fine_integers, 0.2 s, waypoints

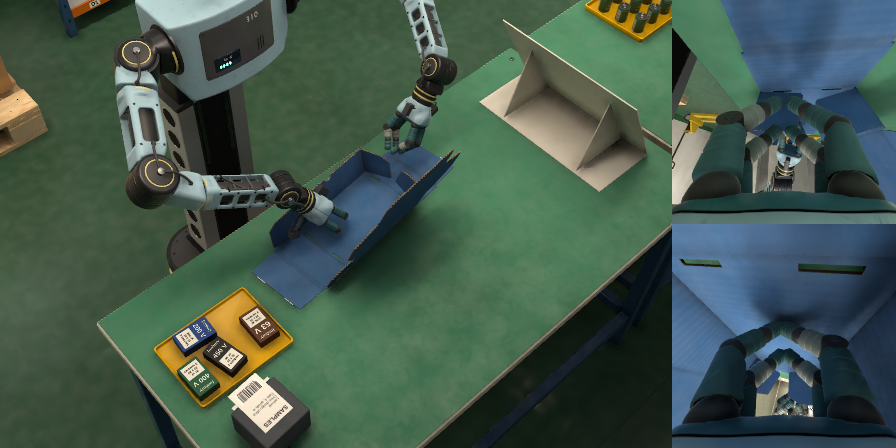R 440 13 825, 20 56 -80, -97 -2 -25, 0, tips 18 -7 130, 19 2 128, -19 5 131, -19 -5 131. L 392 245 881, 2 -62 -79, 100 3 0, 2, tips 19 9 131, 19 -9 131, -19 -9 131, -19 9 131. Base. Camera 1423 -817 2500, -46 39 -80, 65 76 -1
44047,1286,82498,-18814,17003,3191,0,1837,-678,13046,1857,181,12773,-1857,478,13124,-1857,-452,13099,39245,24525,88114,18035,18626,-6282,179,1872,927,13072,1857,-871,13118,-1857,-944,13120,-1857,910,13124,0,0,0

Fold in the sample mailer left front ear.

44119,1190,81510,-18796,17072,3297,19,1856,1908,11477,1857,-2975,10386,-1857,-3228,10150,-1857,3204,10142,38281,23131,90025,18258,19182,-4992,3231,1872,2515,13070,1857,-2560,13116,-1857,-2542,13121,-1857,2500,13122,-4,7,-1
